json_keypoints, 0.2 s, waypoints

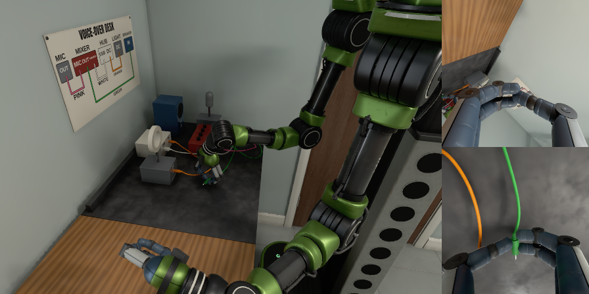R 494 -18 17, -6 7 -100, -91 42 8, 5, tips 0 -13 128, 12 9 130, -12 10 131. L 541 449 226, 84 -51 -20, 46 46 75, 0, tips 0 4 129, 12 -2 130, -12 -3 130. Base. Camera 318 755 688, 14 -83 -54, -98 -18 2
{"right": {"points": [500.8, -27.0, 136.6, 505.5, -23.4, 16.1, 482.5, -12.8, 18.2], "thumb": [0.0, -12.5, 128.1], "index": [11.5, 9.4, 130.4], "middle": [-11.5, 10.5, 130.5]}, "left": {"points": [440.3, 510.4, 250.4, 545.4, 454.0, 233.6, 536.1, 444.8, 218.5], "thumb": [0.0, 4.3, 128.8], "index": [11.5, -2.2, 129.8], "middle": [-11.5, -3.4, 130.3]}, "base": [0.0, 0.0, 0.000]}

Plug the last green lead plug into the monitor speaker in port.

{"right": {"points": [499.4, -20.6, 137.5, 502.0, -15.7, 17.2, 483.9, -7.5, 18.8], "thumb": [0.0, -9.2, 126.7], "index": [11.5, 7.3, 129.1], "middle": [-11.5, 6.6, 128.6]}, "left": {"thumb": [0.0, 2.8, 128.2], "index": [11.5, -3.0, 130.1], "middle": [-11.5, -2.5, 129.1]}}
